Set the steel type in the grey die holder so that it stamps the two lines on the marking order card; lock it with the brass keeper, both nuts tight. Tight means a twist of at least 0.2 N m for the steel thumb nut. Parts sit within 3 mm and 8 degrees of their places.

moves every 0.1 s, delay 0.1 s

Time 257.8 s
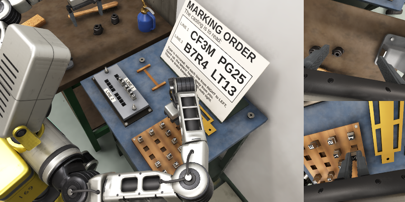C558 R521713363500600500583500556012e521656290 L428689472500600500417500444110e367651437

R471476527e493482528
R463487535e492486536
R459496538e490488540
R458500538e488491542
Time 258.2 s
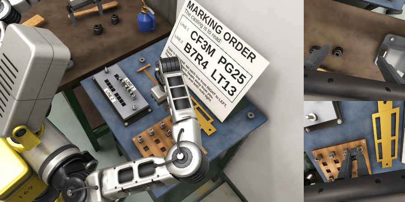C558 R508704375500600499583500556012e518649301 L428689472500600500417500444110e367651437

R459500538e485493542
R460500539e482494543
R459500539e479496543
R459501539e477499543
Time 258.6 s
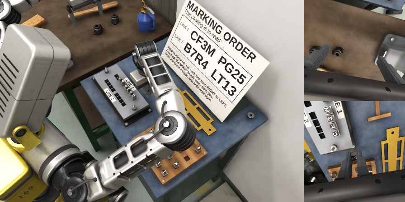C558 R490704391500600499583501556012e511646320 L428689472500600500417500444110e367651437

R459501539e473500542
R459500539e470501540
R460501537e468504538
R465501533e469505533
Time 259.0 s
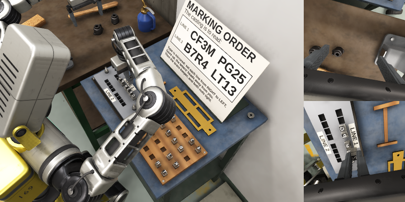C558 R472705407500600499583501556012e500646338 L428689472500600500417500444110e367651437

R470501528
R479504520
R488510512
R495515506
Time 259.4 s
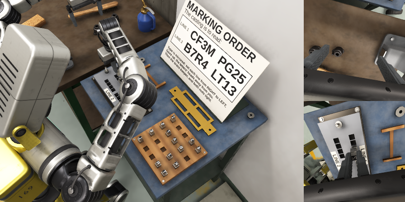C558 R461706418500600499583501556012e488648350 L428689472500600500417500444110e367651437

R499517502
R500514500
R501509499
R500505500
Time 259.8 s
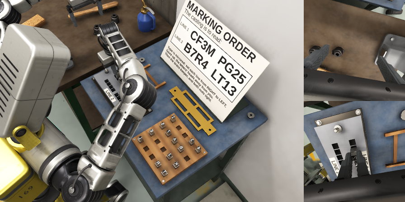C558 R460713419500600500583500556012e487651352 L428689472500600500417500444110e367651437

R500502500
hold
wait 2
R500501500
R500504500
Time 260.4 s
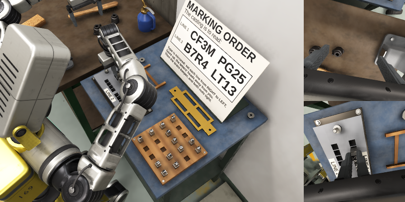C558 R460714419500600500583500556012e487652352 L428689472500600500417500444110e367651437

R500506499
R500506500
R500505500
R500505500
